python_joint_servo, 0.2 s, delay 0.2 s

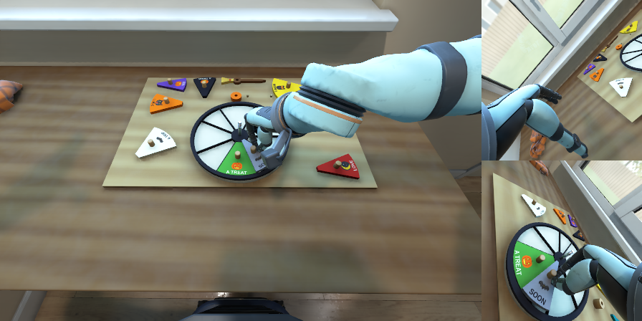R joints 123 61 -92 125 -132 64 -129, 516 -33 829, 0 0 -100, 82 57 0, 0, tips 13 32 103, 14 43 105, 6 37 54. L joints 17 104 50 114 138 -117 76, 454 365 1041, 0 0 -100, -100 0 0, 81, tips 13 10 103, 18 -89 104, 3 -90 105. Torso joints 81. Base. Head 0 35. Camera 270 1 1152, 54 0 -84, 0 -100 0
right.servo_j([2.145, 1.067, -1.609, 2.177, -2.296, 1.126, -2.260])
right.gripper.move(0.000)
right.move_thumb(0.013, 0.032, 0.103)
right.move_index(0.014, 0.043, 0.105)
right.move_middle(0.006, 0.037, 0.054)
left.servo_j([0.302, 1.808, 0.878, 1.992, 2.408, -2.033, 1.332])
left.gripper.move(0.081)
left.move_thumb(0.013, 0.010, 0.103)
left.move_index(0.018, -0.089, 0.104)
left.move_middle(0.003, -0.090, 0.105)
torso.move(0.081)
base.move(0.000, 0.000, 0.000)
head.move(0.001, 0.619)

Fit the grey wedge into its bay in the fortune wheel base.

right.servo_j([2.137, 1.087, -1.602, 2.167, -2.227, 1.061, -2.367])
right.move_index(0.014, 0.041, 0.104)
right.move_middle(0.006, 0.037, 0.056)
base.move(0.000, 0.000, -0.001)
